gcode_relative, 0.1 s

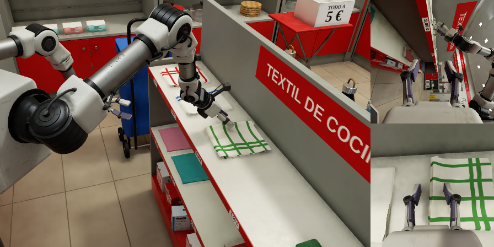R 669 -468 942, 49 -51 -71, -72 -70 0, 53. L 584 -74 911, 9 -99 -5, -13 -6 99, 60. Camera -372 -755 1686, 74 33 -59, 43 -90 3

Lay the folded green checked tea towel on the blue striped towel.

T1 G91 G1 X0.7 Y0.1 Z-4.4
T2 G91 G1 X0.4 Y-0.1 Z-0.2
